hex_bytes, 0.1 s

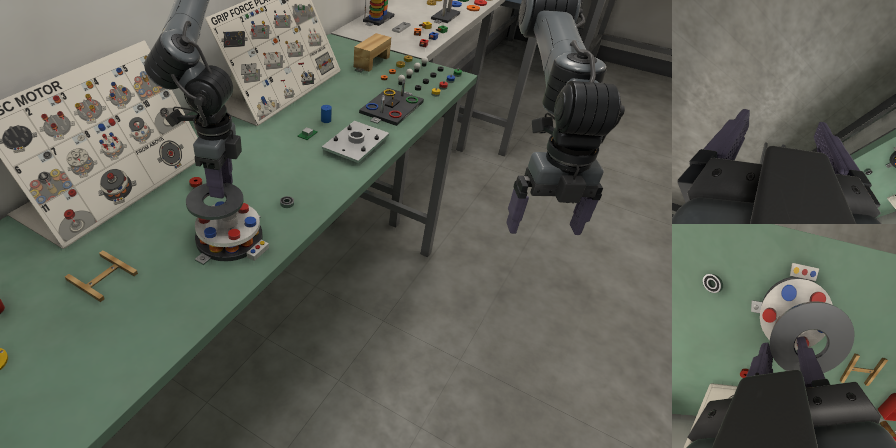R -214 670 892, -1 100 0, -21 0 -98, 37. L 354 570 675, 0 100 0, -100 0 0, 94. Base. Camera 788, 2 65 76, 100 -3 0

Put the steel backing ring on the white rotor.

82C7E382D7FF7FE7EBB4A800800800800800800000800800800
